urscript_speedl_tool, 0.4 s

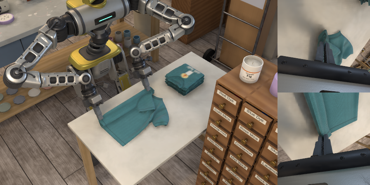R -213 1096 971, 29 89 -35, 57 -46 -68, 4. L 18 1096 1163, 29 89 -35, 57 -46 -68, 4. Base. Camera 1139, -2 70 72, 100 2 0

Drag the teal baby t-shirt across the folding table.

speedl(in_tool([0.001, -0.053, 0.007, 0.00, 0.00, 0.00]), a=5) # right
rq_move(254) # right
speedl(in_tool([-0.001, -0.052, 0.011, 0.00, 0.00, 0.00]), a=5) # left
rq_move(253) # left
set_base([0.000, 0.000, 0.000])
